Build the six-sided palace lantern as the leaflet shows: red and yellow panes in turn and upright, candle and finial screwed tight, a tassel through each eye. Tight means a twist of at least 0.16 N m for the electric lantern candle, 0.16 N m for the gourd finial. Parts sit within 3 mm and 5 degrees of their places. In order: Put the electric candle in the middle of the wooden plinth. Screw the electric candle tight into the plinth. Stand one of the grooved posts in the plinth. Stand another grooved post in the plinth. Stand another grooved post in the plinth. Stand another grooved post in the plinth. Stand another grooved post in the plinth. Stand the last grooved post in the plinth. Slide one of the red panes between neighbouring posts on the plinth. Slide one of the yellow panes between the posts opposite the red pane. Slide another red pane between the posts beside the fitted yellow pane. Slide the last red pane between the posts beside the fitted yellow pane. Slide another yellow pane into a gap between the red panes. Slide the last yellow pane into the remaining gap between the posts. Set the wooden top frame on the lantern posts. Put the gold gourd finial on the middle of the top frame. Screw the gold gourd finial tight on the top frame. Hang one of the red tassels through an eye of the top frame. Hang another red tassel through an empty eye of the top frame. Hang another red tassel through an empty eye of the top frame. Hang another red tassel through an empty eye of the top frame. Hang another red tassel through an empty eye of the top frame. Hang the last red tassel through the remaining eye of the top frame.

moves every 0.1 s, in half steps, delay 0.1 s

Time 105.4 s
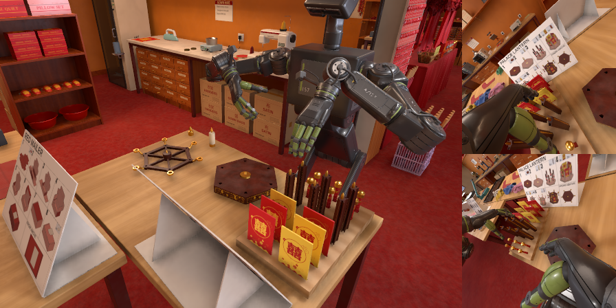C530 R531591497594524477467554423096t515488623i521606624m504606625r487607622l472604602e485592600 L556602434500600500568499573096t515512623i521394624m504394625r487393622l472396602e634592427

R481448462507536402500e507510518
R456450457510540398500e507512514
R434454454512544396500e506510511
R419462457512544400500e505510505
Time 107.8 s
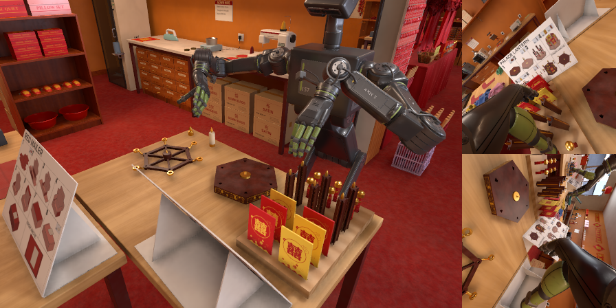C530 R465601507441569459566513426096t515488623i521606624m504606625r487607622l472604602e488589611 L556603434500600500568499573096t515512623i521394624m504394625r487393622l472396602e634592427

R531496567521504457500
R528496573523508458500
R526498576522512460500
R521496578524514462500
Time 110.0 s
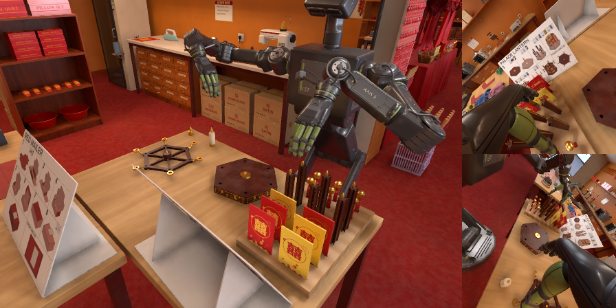C530 R481598547500600500552500415096t515488623i521606624m504606625r487607622l472604602e496576628 L556603435500600500568499573096t515512623i521394624m504394625r487393622l472396602e634592427

hold
Ri501500500r500489501l500498501
Ri502500500m501500500r500458494l502476507
Ri502500500m502500500r502437467l506446496
Rr503450448l507439468
Rr502477457l505462455
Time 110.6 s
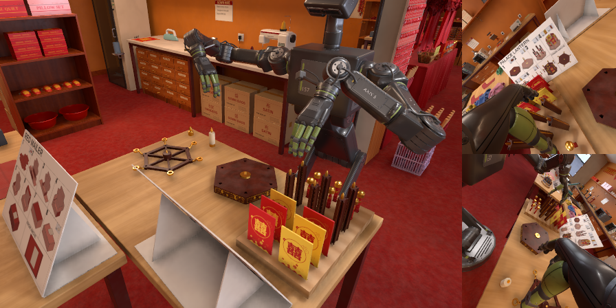C530 R481598547500600500552500415096t515488623i523606624m506606625r489543590l477549597e496576628 L556603435500600500568499573096t515512623i521394624m504394625r487393622l472396602e634592427

Rl501489465
Rl500500486
Rt500501500i501499500m500499500r500501495l500501494
R502510500t500512501i501485501m500488500 L516494491e521486496
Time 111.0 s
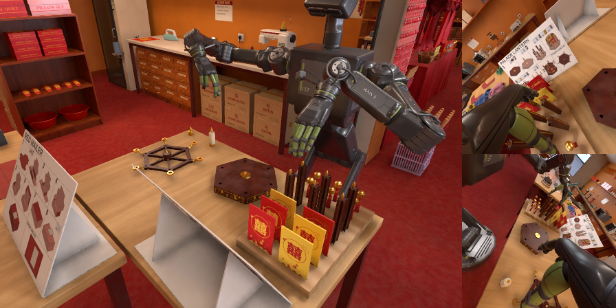C530 R481598547500600500552500415096t515488623i523605624m506606625r490539569l478538562e496576628 L556603435500600500568499573096t515512623i521394624m504394625r487393622l472396602e634592427

R504530503498498502500i500485501 L535486478e550472494
R504552503t500514501i500487500m500488500 L549478469
R504572503t500512500i500488500m500488500 L553478468
R502584500t500512500i500495500m500488500 L540484475
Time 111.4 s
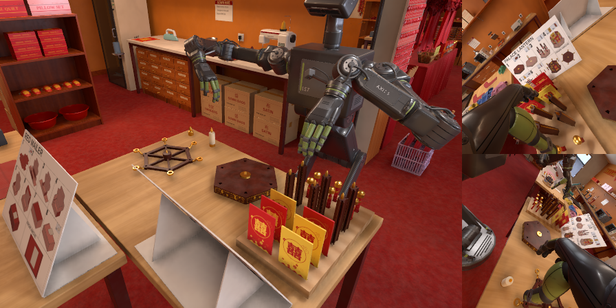C530 R481609548500600499553500415069t515504625i524587625m506590625r490540566l478539560e499572632 L565599429500600500568500573096t515512623i521394624m504394625r487393622l472396602e645587426

R500586500t500506500i500495500m500495500 L518492489
R500588500t500504500m500496500
R500586500t500509500i500494500m500496500r500500499l501500499
R502572500t499500500i500499500m500499500r501500500l501500500
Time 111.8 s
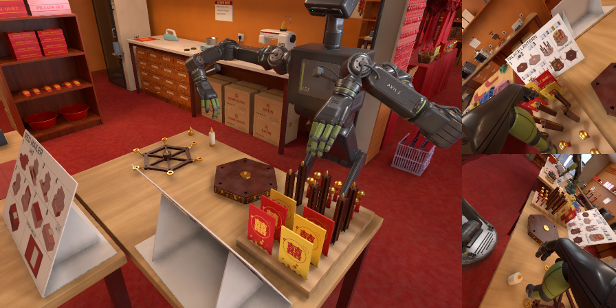C530 R481628548500600499553500415054t515513624i524581625m506582625r490540566l479539560e500572632 L567598428500600500568500573096t515512623i521394624m504394625r487393622l472396602e648587426

R502552500t501512499i499493500m500493499r500500498l500500498
R502530500t500497500i500502500m501500500r500500501l500500501
R504512501i500502500l500500501
Rr500500501l500500501
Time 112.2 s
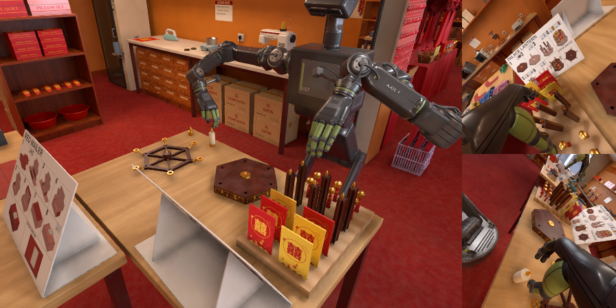C530 R481637548500600499553499415050t515515624i524580625m507580625r490540566l479539560e499574631 L567598428500600500568500573096t515512623i521394624m504394625r487393622l472396602e648587426

R502496500m500501500
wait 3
L504498501
hold
hold
L504498499
hold
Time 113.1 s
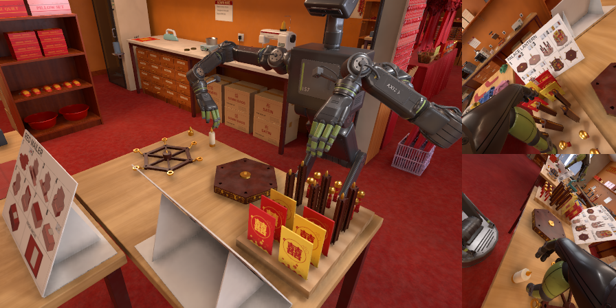C530 R481636548500600499553499415053t515513624i524581625m507581625r490540566l478539560e499574631 L567598428500600500568500573096t515512623i521394624m504394625r487393622l472396602e648587426

R502502500
R502520502502500500500
R504538503
R504548503
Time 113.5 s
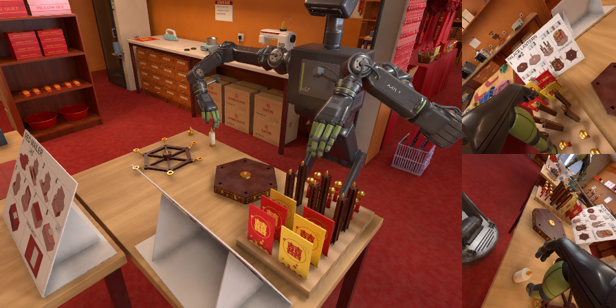C530 R481640548500600500553500415053t515513624i524581625m507581625r490540566l478539560e499575631 L567598427500600500568500573096t515512623i521394624m504394625r487393622l472396602e648587426

R502550502
R502544500
R502532500
R504516501
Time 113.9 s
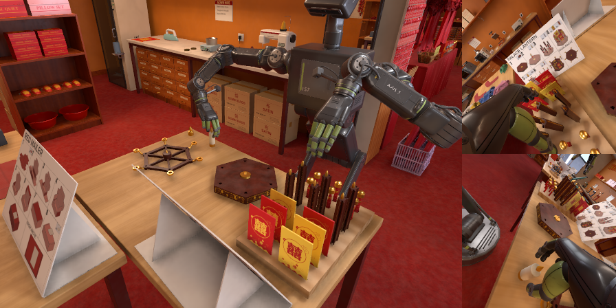C530 R481650548500600500553500415053t515513624i524581625m507581625r490540566l478539560e498579629 L567598427500600500568500573096t515512623i521394624m504394625r487393622l472396602e648587426

hold
R502498500
hold
Rt500508500i500493500m500493500
R502498500t500512500i500488500m500488500
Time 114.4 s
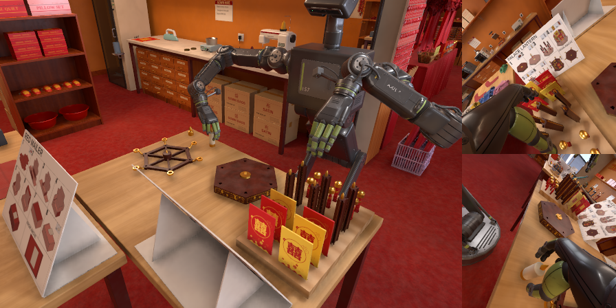C530 R481651548500600500553500415051t515514625i524580625m507580625r490540566l478539560e498579629 L567598427500600500568500573096t515512623i521394624m504394625r487393622l472396602e648587426

R502500500t500512500i500488500m500488500
Rt500511500i500488500m500488500
Rt500510500i500489500m500489500
Rt500506500i500494500m500495500
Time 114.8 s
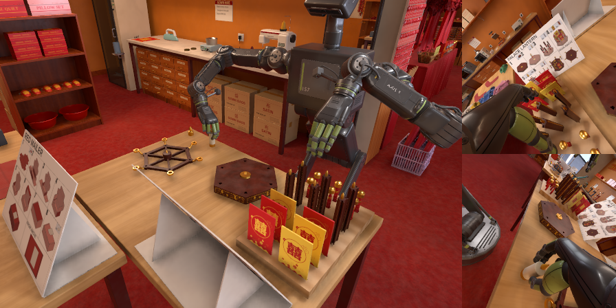C530 R481652548500600500553500415022t515527625i524565626m507564626r490540566l478539560e498579629 L567598427500600500568500573096t515512623i521394624m504394625r487393622l472396602e648587426

Rt500502499i500498499m500499499
R502494500t502518494i499493497m499493496r500500498l501500498
R502488498t504532487i497485494m499486493r500500497l501500497
R505470495500496500500t505538482i497481492m499482491r500500497
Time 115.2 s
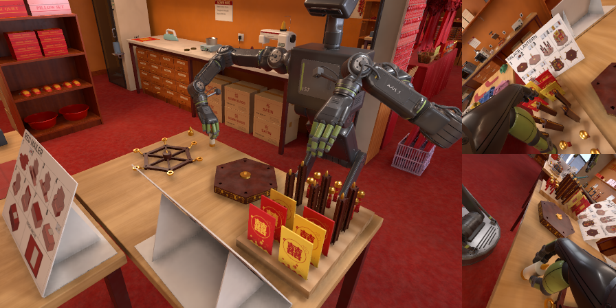C530 R481651548500600500553500415020t515528624i524564625m506563625r490540565l479539559e498579629 L567598427500600500568500573096t515512623i521394624m504394625r487393622l472396602e648587426

R511458486500488500500i497480492r500500497l501500497
R519460465500474500500t504536483i497479492m499482491r500500497
R530470443500460500500r500500497l501500498
R541478418502444500500r500500497l500500498e458580412
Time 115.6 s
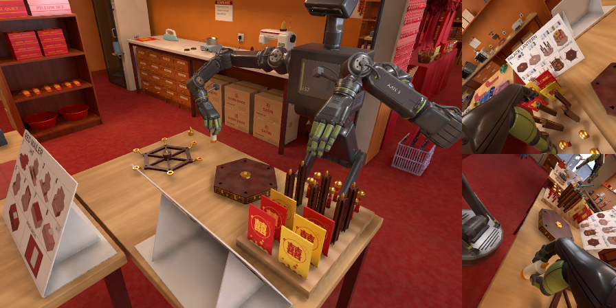C530 R483644543500600500564500424018t515530624i525564625m506563625r490540561l479539555e496581627 L567598428500600500568500573096t515512623i521394624m504394625r487393622l472396602e648587426

R547482405502434500500e453580377 L502498500
R551482398500428500500r500501497l500500498e459570355
R553484396500426500500e470554343
R553484398500428502500e483532340
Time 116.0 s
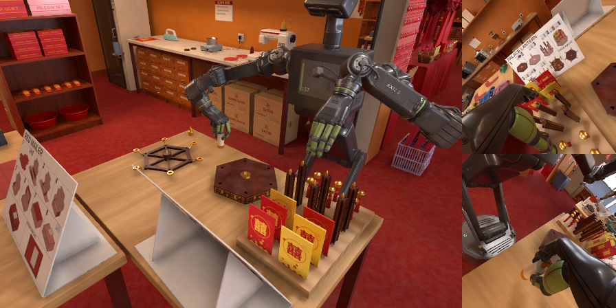C530 R494640520500600500595500469018t515530624i525564625m506563625r491540558l479539553e486600595 L567598427500600500568499573096t515512623i521394624m504394625r487393622l472396602e648587426

R553484398500428502500t505536483r499501499l500501499e494516334
R553482398500428500500e506492336
R553484396500428500500e514460338
R551484396500428502500i495479492r500501499l500501499e526436340
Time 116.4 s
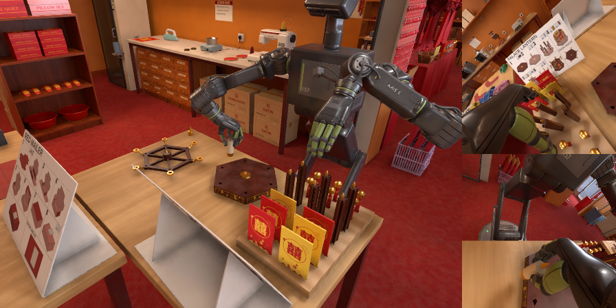C530 R503638500501600500599499516018t515530624i525564625m506563625r490541557l479540552e485602569 L567598427500600500568500573096t515512623i521394624m504394625r487393622l472396602e648587426

R548490401500430502500e543430347
R546492411500434500500e560436363
R540494422498442502500r500501499l500501499e567438381
R527500444498458502500e560458416
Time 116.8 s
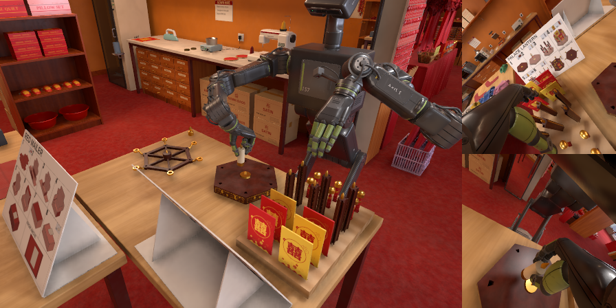C530 R514636477500600501575499566019t515530624i523565625m506563625r490542556l478541551e497584531 L567598427500600500568500573096t515512623i521394624m504394625r487393622l472396602e648587426

R514504468498476502500e540476451
R506502489498490500500
hold
hold
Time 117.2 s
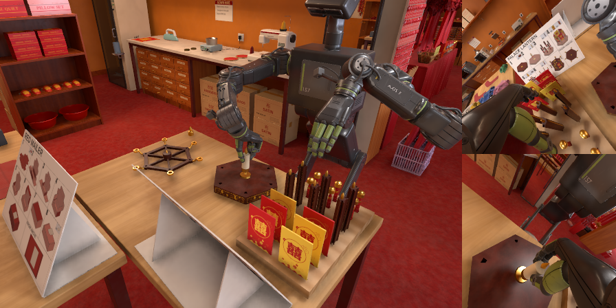C530 R516637473500600500567500574019t515530624i523565625m506563625r490543556l478542550e502581525 L567598427500600501568500573096t515512623i521394624m504394625r487393622l472396602e648587426

hold
hold
hold
R499498504
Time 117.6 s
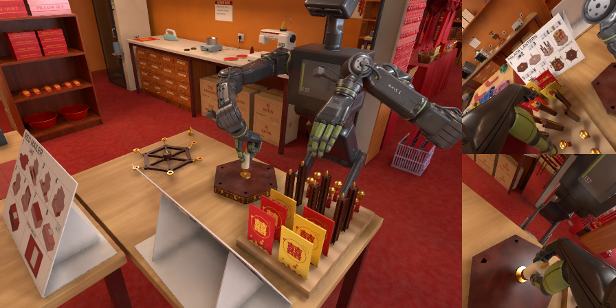C530 R516637473500600500568500574019t515530624i523565625m506563625r490543556l478542550e502581525 L567598427500600501568500573096t515512623i521394624m504394625r487393622l472396602e648587426

R497498505
hold
hold
hold
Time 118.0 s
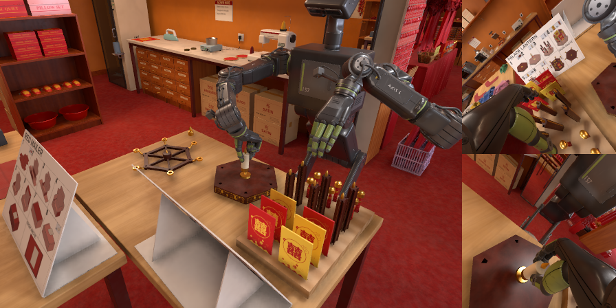C530 R515637473500600500568500574019t515530624i523565625m506563625r490543556l478542550e502581525 L567598427500600501568500573096t515512623i521394624m504394625r487393622l472396602e648587426

R502500502
R504504503504498499500
R504506503508496500500
R504508503
R502508502502500500500
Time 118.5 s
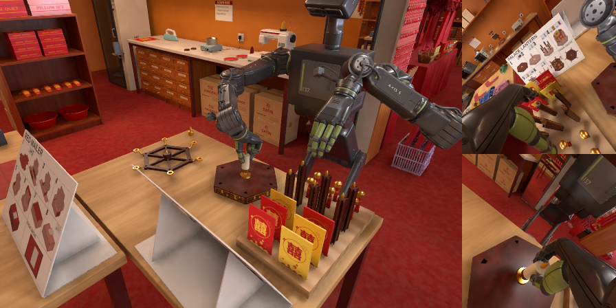C530 R516638473500600504566497575019t515530624i523565625m506563625r490543556l478542550e504582523 L567598427500600501568500573096t515512623i521394624m504394625r487393622l472396602e648587426

R499510504
R499510504
R500508502
R502506502
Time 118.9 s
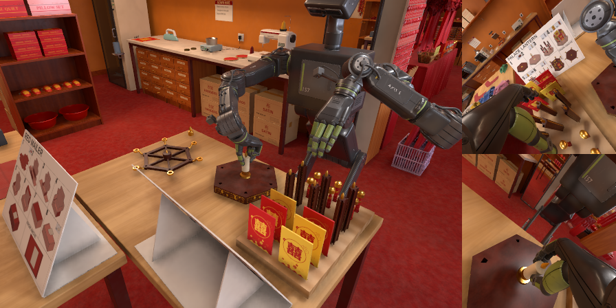C530 R516641473501600504567496575019t515530624i523565625m506563625r490543556l478542550e505584522 L567598427500600501568500573096t515512623i521394624m504394625r487393622l472396602e648587426

R502498502
hold
hold
hold
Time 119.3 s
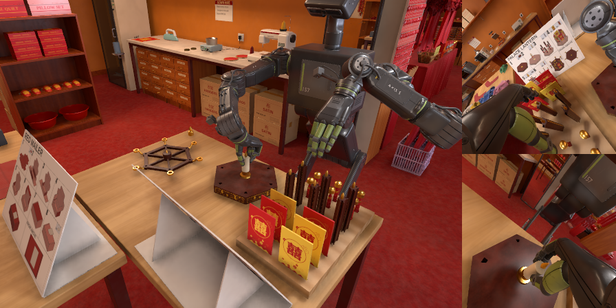C530 R516641473500600504566496575019t515530624i523564625m506563625r490543556l478542550e505584522 L567598427500600501568500573096t515512623i521394624m504394625r487393622l472396602e648587426

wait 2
R500498502500522500500t504535484i497477491m500482492
R500498502500548500500
R500498502498572500500
R497500504498588500500e444510566
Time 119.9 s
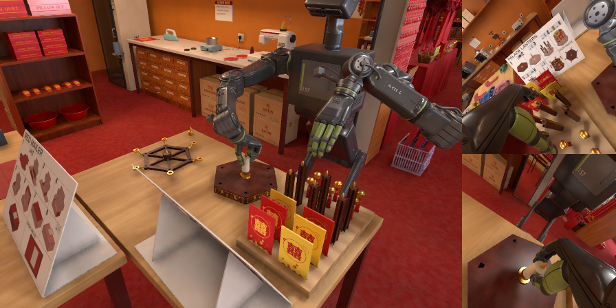C530 R516641473501600504582497557019t515530624i523564625m507563625r490543556l478542550e500586528 L567598427500600501568500573096t515512623i521394624m504394625r487393622l472396602e648587426

R497500504498594500500
R498498502500596500500
R498498502500598500500
R497500504498600500500e456502597
